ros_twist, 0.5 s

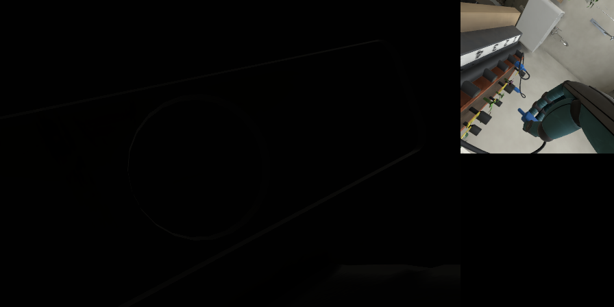R 564 126 1005, 99 8 -13, -7 99 9, 7, tips 13 29 104, 18 49 105, 3 49 104. Base. Camera -13 176 1544, 71 -32 -63, -40 -91 0

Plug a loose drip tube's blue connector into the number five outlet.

twist: {linear: {x: 0.043, y: 0.006, z: -0.075}, angular: {x: -0.06, y: -0.06, z: 0.07}}
gripper: {position: 0.000}
thumb: {thumb_x: 0.000, thumb_y: 0.000, thumb_z: 0.000}
index: {index_x: 0.000, index_y: 0.000, index_z: 0.000}
middle: {middle_x: 0.000, middle_y: 0.000, middle_z: 0.000}
cmd_vel: {linear: {x: 0.000, y: 0.000}, angular: {z: 0.000}}
